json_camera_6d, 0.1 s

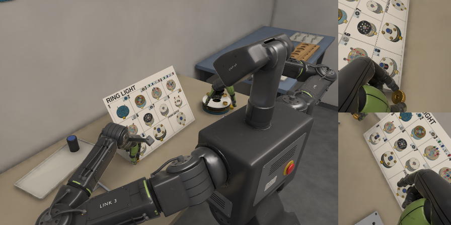R 215 -37 1086, 1 84 54, -99 -5 9, 72, tips 15 -12 123, 15 105 124, 7 44 75, -10 40 67, -21 39 59. L -125 174 981, 2 83 55, -19 55 -82, 10, tips 16 -29 124, 15 -64 126, 7 -44 64, -10 -42 57, -22 -41 52. Base. Camera 1614, -2 -83 -55
{"right": {"position": [0.215, -0.037, 1.086], "rotation": [-0.100, 0.539, -0.836, -0.995, -0.048, 0.089], "gripper": 0.072, "thumb": [0.015, -0.012, 0.123], "index": [0.015, 0.105, 0.124], "middle": [0.007, 0.044, 0.075], "ring": [-0.010, 0.040, 0.067], "little": [-0.021, 0.039, 0.059]}, "left": {"position": [-0.125, 0.174, 0.981], "rotation": [0.981, 0.091, -0.170, -0.192, 0.546, -0.816], "gripper": 0.010, "thumb": [0.016, -0.029, 0.124], "index": [0.015, -0.064, 0.126], "middle": [0.007, -0.044, 0.064], "ring": [-0.010, -0.042, 0.057], "little": [-0.022, -0.041, 0.052]}, "base": [0.000, 0.000, 0.000]}

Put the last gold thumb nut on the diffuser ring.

{"right": {"position": [0.213, -0.036, 1.084], "rotation": [-0.100, 0.540, -0.836, -0.995, -0.047, 0.089], "gripper": 0.072, "thumb": [0.016, -0.012, 0.123], "index": [0.015, 0.106, 0.124], "middle": [0.007, 0.044, 0.075], "ring": [-0.010, 0.040, 0.067], "little": [-0.021, 0.039, 0.059]}, "left": {"position": [-0.127, 0.175, 0.980], "rotation": [0.981, 0.090, -0.170, -0.191, 0.547, -0.815], "gripper": 0.000, "thumb": [0.015, -0.036, 0.123], "index": [0.016, -0.057, 0.124], "middle": [0.007, -0.044, 0.064], "ring": [-0.010, -0.042, 0.057], "little": [-0.022, -0.041, 0.052]}, "base": [-0.011, -0.026, -0.006]}
